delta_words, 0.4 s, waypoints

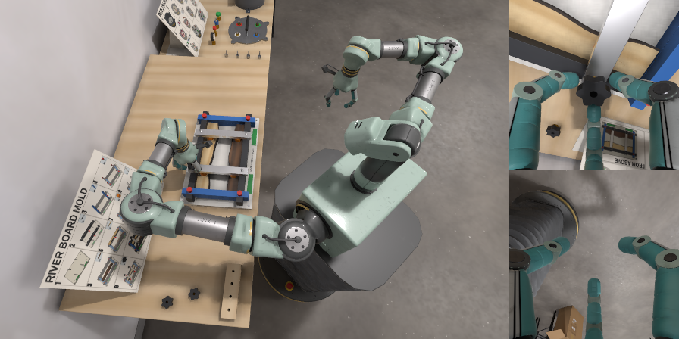R 329 832 712, 0 100 0, 91 1 40, 64, tips 0 -40 147, 35 20 147, -35 20 146. L -257 899 453, 1 100 1, 73 0 -68, 41, tips 0 29 147, 24 -14 147, -25 -14 146. Base. Camera 1002, -1 90 43, 100 1 0

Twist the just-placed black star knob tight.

R right 0 close 1t500499499i500500500m499500500 L right 1 ccw 32 close 1t500499500i500500500m500499500 B500500500
